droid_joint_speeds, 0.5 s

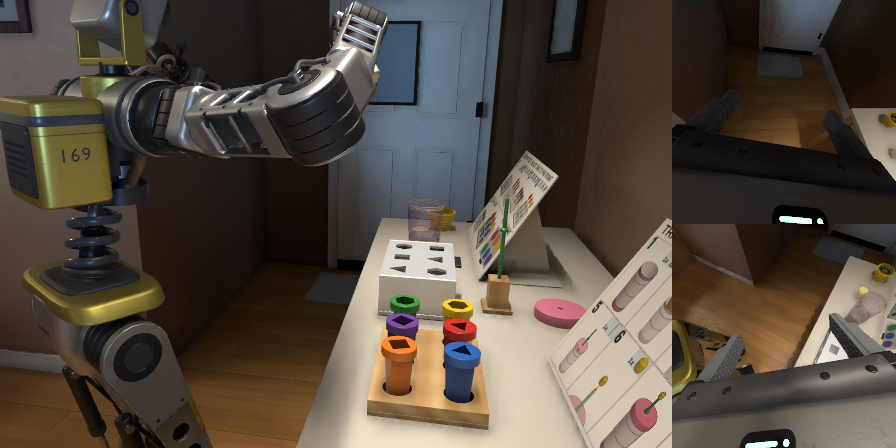R joints 70 99 -40 128 -44 65 -41, 326 -239 1212, 37 69 -63, 92 -34 17, 110. L joints 56 75 -28 106 -131 74 40, 533 475 1211, 82 29 -50, 34 -94 0, 110. Torso joints 451. Base. Camera -375 -918 1274, 70 66 -27, 69 -73 1

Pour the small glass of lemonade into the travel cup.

[0.00, 0.01, 0.00, 0.00, 0.00, 0.00, 0.00, 0.00, 0.00, 0.00, 0.00, 0.01, 0.00, 0.00, 0.01, 0.00, 0.000, 0.271, 0.000, 0.003]
